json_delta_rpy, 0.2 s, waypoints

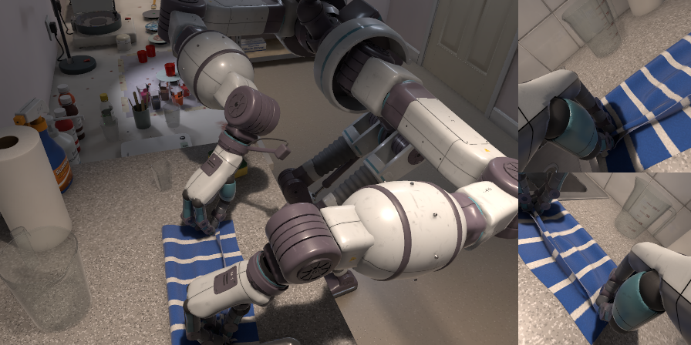R 559 483 172, 1 0 -100, 94 35 1, 0, tips 20 55 149, 29 67 154, 6 67 152. L 595 725 173, 1 0 -100, -99 16 -1, 0, tips 21 -48 153, 31 -65 155, 5 -63 154. Camera 650 1127 832, -22 -75 -63, -96 28 1

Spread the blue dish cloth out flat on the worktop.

{"right": {"position": {"x": -2.1, "y": 0.1, "z": 1.7}, "grip": 0.40, "thumb": {"thumb_x": 2.1, "thumb_y": -31.1, "thumb_z": 4.2}, "index": {"index_x": 0.9, "index_y": 31.4, "index_z": 1.5}, "middle": {"middle_x": -0.1, "middle_y": 23.3, "middle_z": 2.1}}, "left": {"position": {"x": -2.0, "y": 0.7, "z": 1.5}, "grip": 0.44, "thumb": {"thumb_x": 1.1, "thumb_y": 29.6, "thumb_z": -0.7}, "index": {"index_x": -0.6, "index_y": -31.8, "index_z": 0.4}, "middle": {"middle_x": 0.5, "middle_y": -32.1, "middle_z": 1.1}}}
